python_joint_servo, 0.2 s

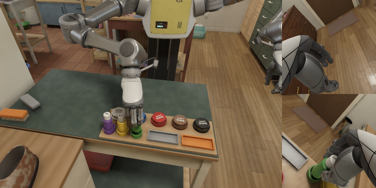R joints 70 51 -71 102 46 -68 70, 742 -162 902, 2 0 -100, 100 5 2, 26, tips 15 30 134, 26 72 135, 7 73 135, -11 46 60. L joints 98 96 -122 131 41 -43 84, 565 401 922, 0 0 -100, -100 -9 0, 42, tips 14 -21 135, 25 -80 135, 7 -80 135, -12 -81 131. Torso joints 648. Base. Camera 1193 -137 1376, -78 -2 -63, -2 100 0
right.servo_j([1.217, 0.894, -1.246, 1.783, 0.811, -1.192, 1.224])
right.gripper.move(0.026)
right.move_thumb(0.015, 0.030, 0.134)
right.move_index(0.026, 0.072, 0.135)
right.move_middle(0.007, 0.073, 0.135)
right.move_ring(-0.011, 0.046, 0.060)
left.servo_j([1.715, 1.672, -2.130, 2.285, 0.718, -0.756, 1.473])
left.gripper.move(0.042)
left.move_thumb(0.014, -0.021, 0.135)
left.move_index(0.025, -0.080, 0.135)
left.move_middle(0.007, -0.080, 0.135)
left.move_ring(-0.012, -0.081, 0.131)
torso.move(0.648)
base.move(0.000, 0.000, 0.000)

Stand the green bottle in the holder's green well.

right.servo_j([1.216, 0.897, -1.245, 1.784, 0.811, -1.191, 1.222])
right.gripper.move(0.011)
right.move_thumb(0.016, 0.048, 0.129)
right.move_index(0.024, 0.064, 0.133)
right.move_middle(0.007, 0.064, 0.132)
right.move_ring(-0.011, 0.045, 0.061)
left.gripper.move(0.043)
left.move_thumb(0.013, -0.021, 0.134)
